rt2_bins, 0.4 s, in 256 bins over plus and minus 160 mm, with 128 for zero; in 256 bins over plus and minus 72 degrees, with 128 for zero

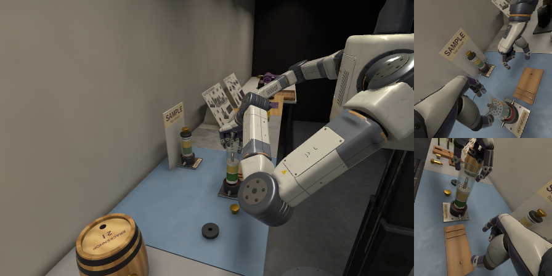R 470 -204 133, -13 12 -98, 64 77 1, 41, tips 15 8 125, 15 85 126, 6 43 74, -10 40 66, -21 39 60. L 455 -18 215, 0 1 -100, -87 49 0, 51, tips 15 -14 124, 24 -81 125, 6 -80 125, -10 -43 56, -22 -42 51. Base. Camera 283 722 608, 32 -85 -42, -94 -34 -4

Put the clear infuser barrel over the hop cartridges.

0 128 128 128 128 128 128 147 128 128 128 128 128 128 128 128 128 128 128 128 128 128 128 128 129 121 128 128 128 158 128 128 128 128 128 128 128 128 128 128 128 128 128 128 128 128 128 128
